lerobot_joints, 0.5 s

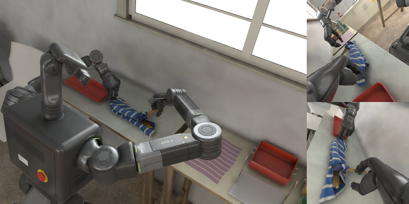R joints 111 44 -107 99 104 -38 -5, 544 -91 865, 0 11 -99, 56 82 9, 31, tips 17 24 125, 23 69 125, 7 71 125, -10 40 65, -21 39 59. L joints 65 39 -41 85 97 -91 -61, 519 184 825, 0 -7 -100, 10 99 -7, 0, tips 13 -45 124, 25 -51 126, 7 -54 127, -10 -43 56, -22 -42 51. Torso joints 183. Base. Camera -319 -608 1757, 65 41 -64, 58 -81 7
{"right_j1.pos": 110.8, "right_j2.pos": 43.7, "right_j3.pos": -106.8, "right_j4.pos": 99.2, "right_j5.pos": 103.7, "right_j6.pos": -37.9, "right_j7.pos": -4.6, "right_grip.pos": 32, "right_thumb_x.pos": 16.9, "right_thumb_y.pos": 24.1, "right_thumb_z.pos": 124.5, "right_index_x.pos": 23.1, "right_index_y.pos": 69.5, "right_index_z.pos": 125.3, "right_middle_x.pos": 6.6, "right_middle_y.pos": 71.0, "right_middle_z.pos": 125.3, "right_ring_x.pos": -10.1, "right_ring_y.pos": 40.4, "right_ring_z.pos": 65.0, "right_little_x.pos": -21.2, "right_little_y.pos": 38.7, "right_little_z.pos": 59.2, "left_j1.pos": 64.9, "left_j2.pos": 39.4, "left_j3.pos": -41.0, "left_j4.pos": 84.6, "left_j5.pos": 97.0, "left_j6.pos": -91.0, "left_j7.pos": -60.5, "left_grip.pos": 0, "left_thumb_x.pos": 13.2, "left_thumb_y.pos": -44.7, "left_thumb_z.pos": 124.0, "left_index_x.pos": 24.7, "left_index_y.pos": -50.8, "left_index_z.pos": 125.9, "left_middle_x.pos": 7.1, "left_middle_y.pos": -54.4, "left_middle_z.pos": 127.2, "left_ring_x.pos": -9.7, "left_ring_y.pos": -42.5, "left_ring_z.pos": 56.0, "left_little_x.pos": -21.8, "left_little_y.pos": -41.9, "left_little_z.pos": 50.9, "t1.pos": 183.0, "forward.pos": 0.0, "left.pos": 0.0, "turn_left.pos": 0.0}

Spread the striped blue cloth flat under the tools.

{"right_j1.pos": 108.4, "right_j2.pos": 39.8, "right_j3.pos": -100.9, "right_j4.pos": 92.5, "right_j5.pos": 113.8, "right_j6.pos": -47.7, "right_j7.pos": -20.1, "right_grip.pos": 35, "right_thumb_x.pos": 14.8, "right_thumb_y.pos": 22.7, "right_thumb_z.pos": 124.3, "right_index_x.pos": 23.5, "right_index_y.pos": 71.3, "right_index_z.pos": 125.3, "right_middle_x.pos": 6.8, "right_middle_y.pos": 71.6, "right_middle_z.pos": 125.3, "right_ring_x.pos": -10.1, "right_ring_y.pos": 40.4, "right_ring_z.pos": 65.9, "right_little_x.pos": -21.0, "right_little_y.pos": 38.7, "right_little_z.pos": 59.3, "left_j1.pos": 64.9, "left_j2.pos": 39.4, "left_j3.pos": -41.0, "left_j4.pos": 84.6, "left_j5.pos": 97.0, "left_j6.pos": -91.0, "left_j7.pos": -60.5, "left_grip.pos": 0, "left_thumb_x.pos": 20.4, "left_thumb_y.pos": -83.2, "left_thumb_z.pos": 100.7, "left_index_x.pos": 16.8, "left_index_y.pos": -28.1, "left_index_z.pos": 114.3, "left_middle_x.pos": 3.5, "left_middle_y.pos": -30.2, "left_middle_z.pos": 112.2, "left_ring_x.pos": -9.9, "left_ring_y.pos": -42.3, "left_ring_z.pos": 55.9, "left_little_x.pos": -21.5, "left_little_y.pos": -41.9, "left_little_z.pos": 50.8, "t1.pos": 183.0, "forward.pos": 0.0, "left.pos": -0.1, "turn_left.pos": 0.0}
